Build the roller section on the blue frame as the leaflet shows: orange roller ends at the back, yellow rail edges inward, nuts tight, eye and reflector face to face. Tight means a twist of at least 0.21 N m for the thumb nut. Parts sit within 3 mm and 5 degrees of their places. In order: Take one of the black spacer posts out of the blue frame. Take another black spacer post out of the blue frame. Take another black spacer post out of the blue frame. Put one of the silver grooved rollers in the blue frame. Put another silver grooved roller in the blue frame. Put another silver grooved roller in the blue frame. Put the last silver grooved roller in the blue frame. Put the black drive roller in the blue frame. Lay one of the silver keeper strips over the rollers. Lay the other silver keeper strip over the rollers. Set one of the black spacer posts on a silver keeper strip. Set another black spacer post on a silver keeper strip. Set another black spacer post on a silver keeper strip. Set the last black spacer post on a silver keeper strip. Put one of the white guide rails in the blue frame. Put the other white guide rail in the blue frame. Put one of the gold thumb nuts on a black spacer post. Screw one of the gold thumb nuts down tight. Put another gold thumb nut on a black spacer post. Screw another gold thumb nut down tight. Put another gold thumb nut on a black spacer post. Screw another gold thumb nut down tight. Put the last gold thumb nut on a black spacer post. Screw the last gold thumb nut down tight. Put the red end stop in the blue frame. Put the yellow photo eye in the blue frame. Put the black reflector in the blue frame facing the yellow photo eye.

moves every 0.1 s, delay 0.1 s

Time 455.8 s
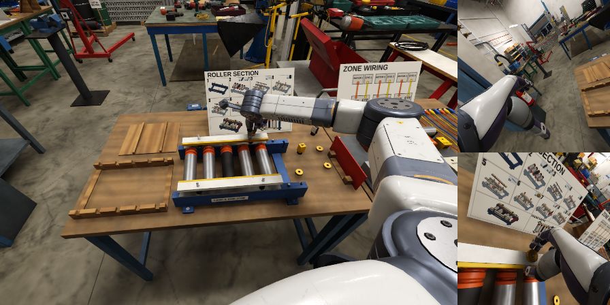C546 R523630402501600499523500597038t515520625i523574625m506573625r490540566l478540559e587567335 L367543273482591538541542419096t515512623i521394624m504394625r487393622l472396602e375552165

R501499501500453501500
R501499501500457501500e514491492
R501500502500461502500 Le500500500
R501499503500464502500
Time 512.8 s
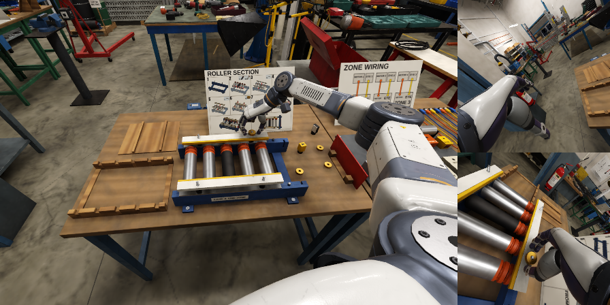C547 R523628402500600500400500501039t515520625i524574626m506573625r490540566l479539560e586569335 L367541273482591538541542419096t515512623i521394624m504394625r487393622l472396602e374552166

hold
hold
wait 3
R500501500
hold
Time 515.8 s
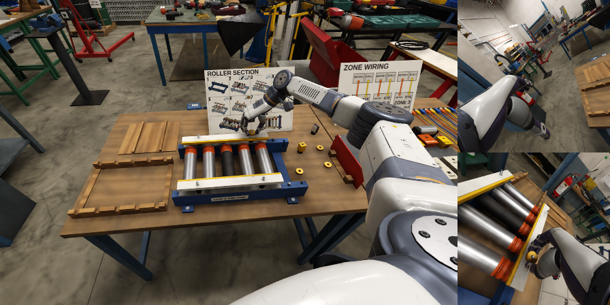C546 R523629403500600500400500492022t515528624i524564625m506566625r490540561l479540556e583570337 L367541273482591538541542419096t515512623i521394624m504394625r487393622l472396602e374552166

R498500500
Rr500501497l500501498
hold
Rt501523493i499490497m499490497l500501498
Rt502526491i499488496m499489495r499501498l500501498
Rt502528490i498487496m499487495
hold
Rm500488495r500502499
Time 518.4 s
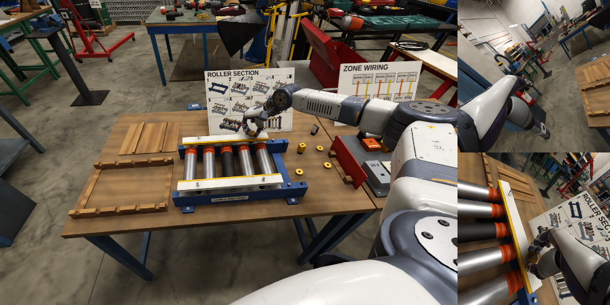C546 R523630403500600500423500564022t514528624i524563625m506566625r490543556l478541551e597565329 L367542273482591538541542419096t515512623i521394624m504394625r487393622l472396602e375552165

hold
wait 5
R500499501500507500500
R500499501500516500500
R501500500500525500500
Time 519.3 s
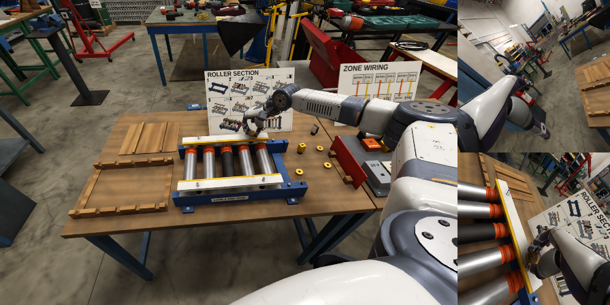C546 R523630403500600500427500569021t514528624i525563625m506566625r490543556l478541551e597565329 L367542273482591538541542419096t515512623i521394624m504394625r487393622l472396602e375552165

R501500500500532500500t504524491i497489496m500488495
R500500500500540500500t503519494i497491497m500490496
R500500500500546500500
R500500500500550500500t503520494i498490497
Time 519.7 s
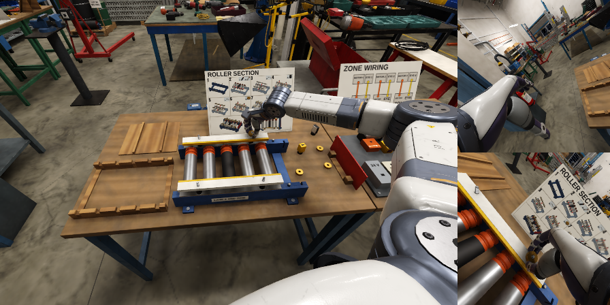C547 R523630403500600500466500594022t515528624i524564625m506566625r490543556l478541551e597564329 L367542273482591538541542419096t515512623i521394624m504394625r487393622l472396602e375552165

R501500500500552500500
R501500500500554500500t503519494
R501499500499554500500
R501499500499554499500t504521493i498489496m499488495e455508519
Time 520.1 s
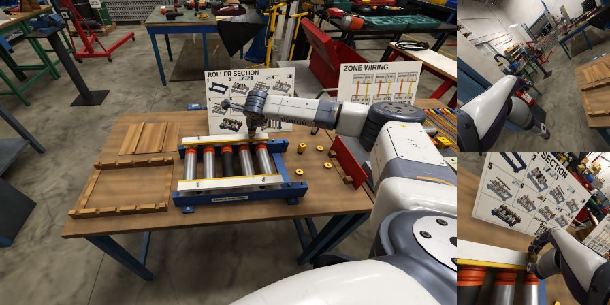C547 R523630403499600500535500594022t514529624i524564625m506567625r490543556l478541551e588568334 L367542273482591538541542419096t515512623i521394624m504394625r487393622l472396602e375552165

R501499499499554499500t505524492i497487496m499487495
R501499498500553499500t506527490i497486495m499485494e453505514
R502499498500551499500
R502499498499546499500
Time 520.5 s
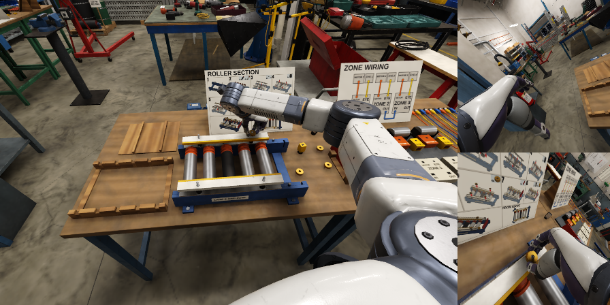C547 R523629403499600501588500547021t512529624i525564625m506566625r490543556l478541551e570571341 L367542273482591538541542419096t515512623i521394624m504394625r487393622l472396602e375552165

R501499497499539500500t509527490
R501499497500530500500
R501499497500522500500
R501499497499513500500t512527490
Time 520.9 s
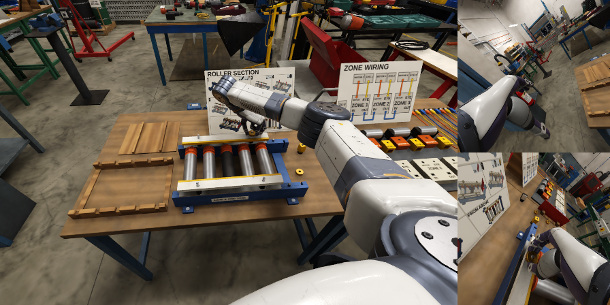C547 R523629403500600501600500500021t511529624i525563625m506566625r490543556l478541551e555574342 L367542273482591538541542419096t515512623i521394624m504394625r487393622l472396602e375552164

R500499498499506500500
R500499498500502500500
hold
hold
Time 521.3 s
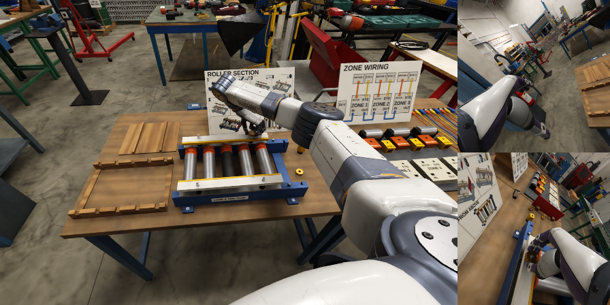C547 R523629403500600501600500491021t513528624i525564625m506565625r490543556l478541551e552574343 L367542273482591538541542419096t515512623i521394624m504394625r487393622l472396602e375552165

Rt507517495i498491497m500492497
Rt501503500i500498500m500499500
Rt500498500i500502500m500502500
Rt500497500i500504500m500504500
Rt501493500i500508500m500508500r500499501l500499501
Rt502492500i499508500r500499502l500499504
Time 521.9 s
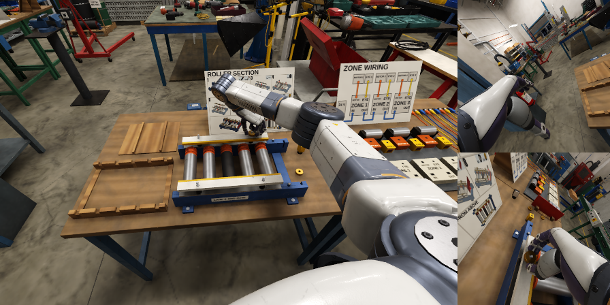C546 R523629403500600500600500491026t513525624i525567625m506567625r490543556l478541551e552574343 L367542273482591538541542419096t515512623i521394624m504394625r487393622l472396602e375552165

Rt502495500i499505500r500498506l500499503
Rt501499500r500499504l501499506
Ri499500500r500497504
Rr500498503
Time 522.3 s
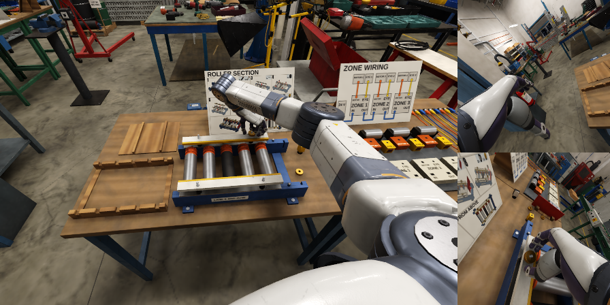C547 R523629403500600500600500491039t514519624i525574625m506574625r490541560l478540554e552574343 L367542273482591538541542419096t515512623i521394624m504394625r487393622l472396602e375552165

Rr500499503l500500502
Rr500500502
Rt501500500r500500502
Rr500501502
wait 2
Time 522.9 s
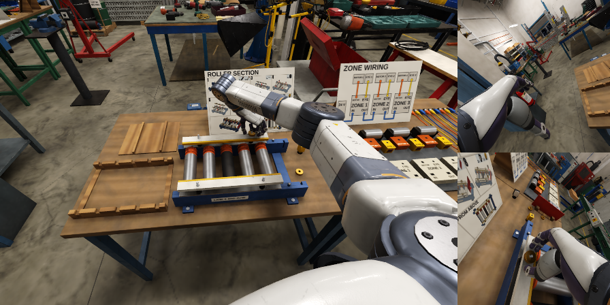C546 R523629403500600500600500491039t515520624i524574625m506574625r490540565l478540559e552574343 L367542273482591538541542419096t515512623i521394624m504394625r487393622l472396602e375552165

R501500501
hold
hold
hold
R500500500500493500500
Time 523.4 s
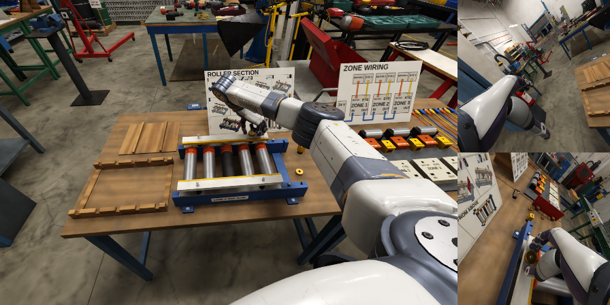C546 R524629403500600500600500491039t515520624i524574625m506574625r490540566l478540559e552574343 L367542273482591538541542419096t515512623i521394624m504394625r487393622l472396602e375552165

R500500500500485500500e515496500
R500500500500475500500
R501500500500468500500
R500500500500460500500
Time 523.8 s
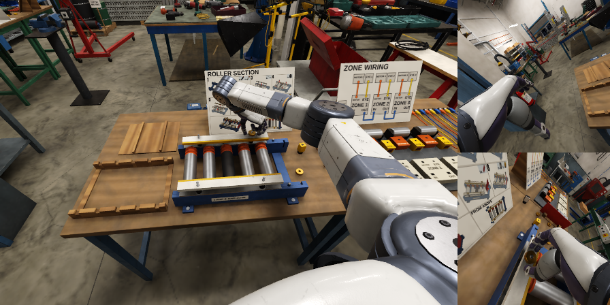C547 R523629403500600500600500509039t515520624i524574625m506574625r490540566l478540559e557573343 L367542273482591538541542419096t515512623i521394624m504394625r487393622l472396602e375552165

R500500500500454500500
R500500500500450500500e546490490
R501501500500449500500
R500501500500450501500
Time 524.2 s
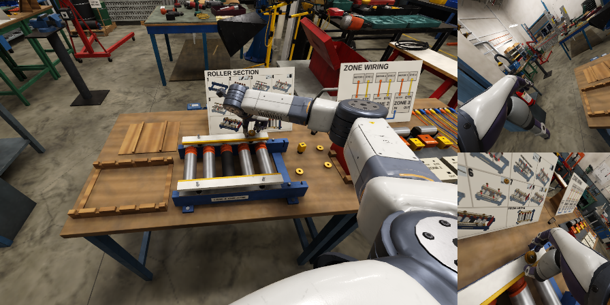C546 R523628403500600500570500571039t515520624i524574625m506574625r490540566l478540559e573570340 L367541273482591538541542419096t515512623i521394624m504394625r487393622l472396602e375552165

R500500500500452501500
R500500500500457501500e533491485
R500500500500464501500
R500499501500473501500
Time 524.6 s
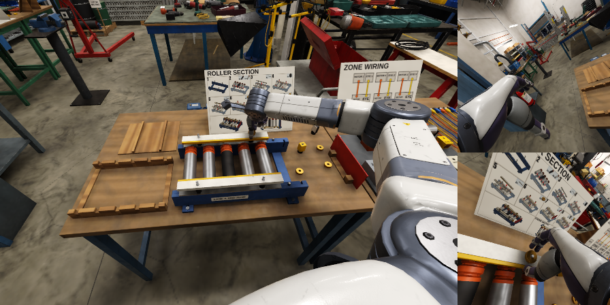C546 R523629403500600500515500599039t515520624i524574625m506574625r490540566l478540559e588567334 L367541273482591538541542419096t515512623i521394624m504394625r487393622l472396602e374552166

R500500501500481501500
R500500501500490500500
R500500500
hold
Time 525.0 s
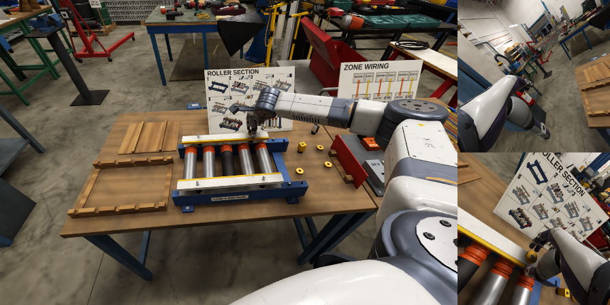C546 R523628403500600500491500600039t515520624i524574625m506574625r490540566l478540559e593565332 L367541273482591538541542419096t515512623i521394624m504394625r487393622l472396602e374552166

hold
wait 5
Rt500505500i500495500m500495500
hold
Rt500505500i500495500m500495500
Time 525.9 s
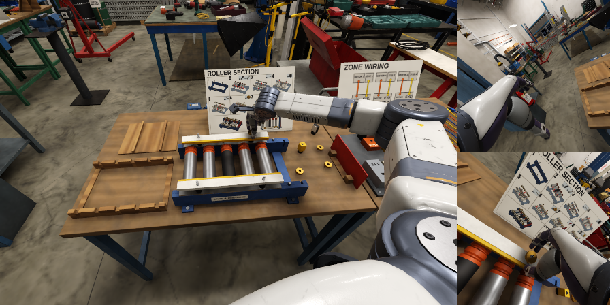C546 R523628403500600500492500600034t515522625i524571625m506571625r490540566l478540559e593565332 L367541273482591538541542419096t515512623i521394624m504394625r487393622l472396602e374552166

Rt500505500i500495500m500495500
Rt500504500i500495500m500495500
Rt500504500i500495500m500495500
Rt500506499i499497499m500497499
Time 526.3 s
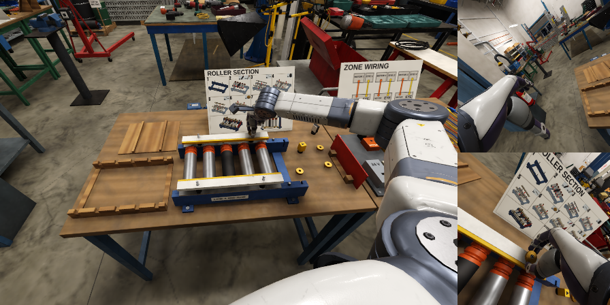C547 R523628403500600500492500600025t515526625i524566626m506566626r490540566l478540559e593565331 L367541273482591538541542419096t515512623i521394624m504394625r487393622l472396602e374552166

Rt502522493i498490497m500490496r500500498l500500498
Rt504536485i497483494m499484492r500500497
Rt505540481i497480493m499481491l501500497
Rt504540481i497479492m499479490r500500497
Ri498478492m500480491r500500497l501501498
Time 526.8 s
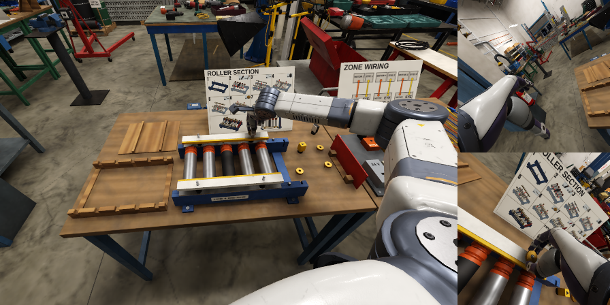C546 R523628403500600500492500600021t516529624i523565625m505565625r490540563l479540557e593565332 L367541273482591538541542419096t515512623i521394624m504394625r487393622l472396602e374552166

Ri498478492l500500498
Rr500500497l500500498
hold
Rr500501497l500501498
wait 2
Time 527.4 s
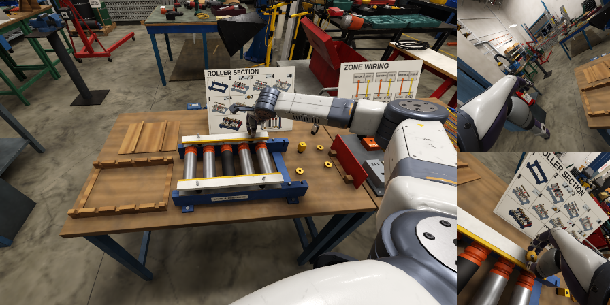C546 R523628403500600500492500600020t515529624i525564625m504565625r490540558l479541553e593565332 L367541273482591538541542419096t515512623i521394624m504394625r487393622l472396602e374552166

Rr499501498l500501498
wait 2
R500500501500504500500r500502499
R500500501500509500500
R500500501500516500500
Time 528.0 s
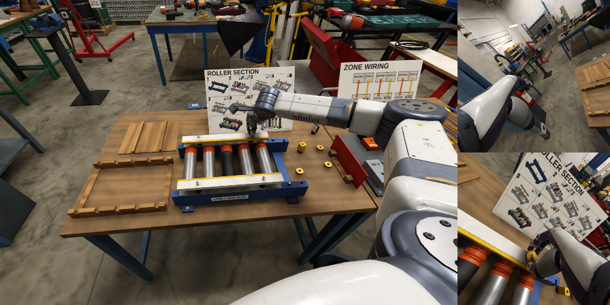C546 R523628403500600500495500600020t515529624i525564625m504565625r490542556l478542551e593565332 L367541273482591538541542419096t515512623i521394624m504394625r487393622l472396602e374552166

R500500501500522500500
R500500501500525500500
R500500500500525500500t509540481e483501509
R501500500500521500500
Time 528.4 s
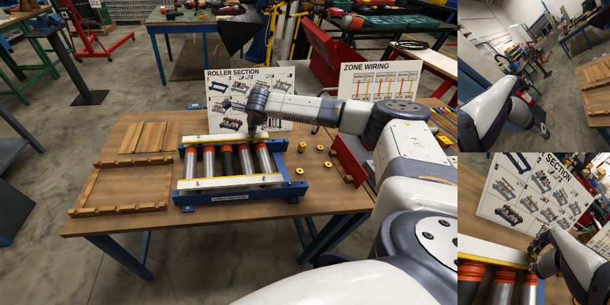C546 R523628403500600500520500598019t510529624i526563625m504565625r490543556l478542551e589567334 L367541273482591538541542419096t515512623i521394624m504394625r487393622l472396602e374552166

R501500500500516500500t514539481m501479490
R502500499500510500500
hold
Rt517539481i494481492
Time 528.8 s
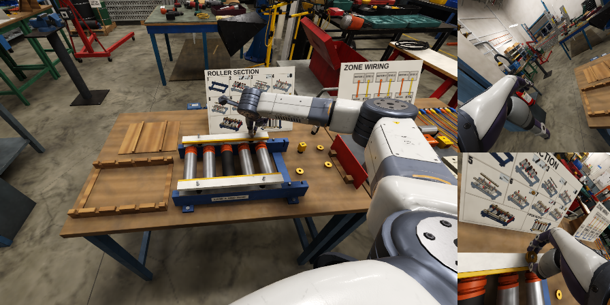C547 R523628403499600501542500591019t508530624i526562625m508566625r490543556l478542551e584567336 L367541273482591538541542419096t515512623i521394624m504394625r487393622l472396602e374552166

hold
Rt517540480i494480491
hold
R500500499
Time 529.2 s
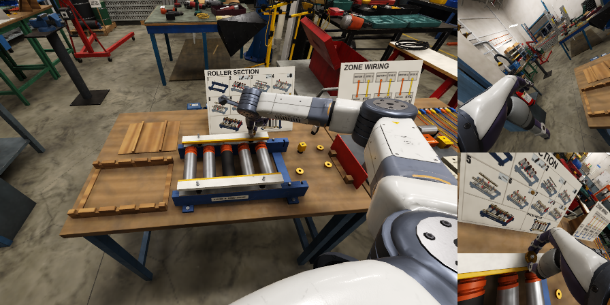C547 R523628403500600500542500591021t510529624i523565625m508565625r490543556l478542551e584567336 L367541273482591538541542419096t515512623i521394624m504394625r487393622l472396602e374552166

hold
Rt517540479
hold
R500500499500502500500
R499500500500507500500
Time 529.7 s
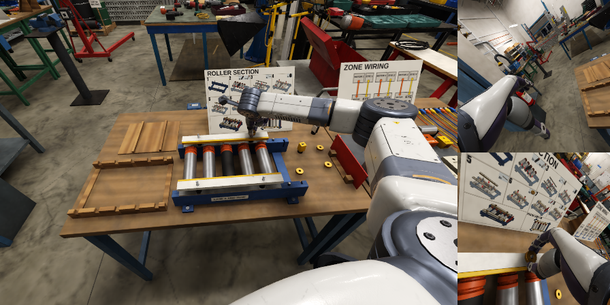C547 R523628403499600500542500591021t511529624i522565625m508565625r490543556l478542551e584567336 L367541273482591538541542419096t515512623i521394624m504394625r487393622l472396602e374552166

R499499500500513500500t517541479i498477491
R500499500500520500500
R500500500499524500500
R500500501499526500500
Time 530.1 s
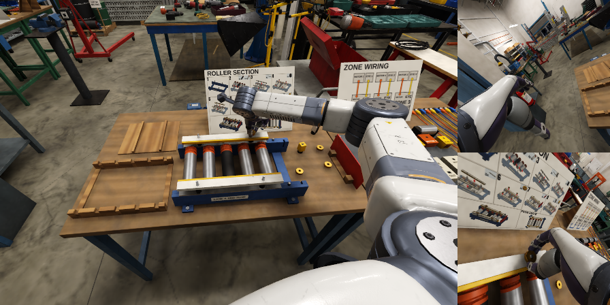C546 R523628403499600500555500584021t512529624i524565625m508565625r490543556l478542551e580568338 L367541273482591538541542419096t515512623i521394624m504394625r487393622l472396602e374552166

R498499501500525500500
R497499502501520500500t517541478i496476490m497484492
R496499504501514500500
R496498504500508500500t518540479m499488494
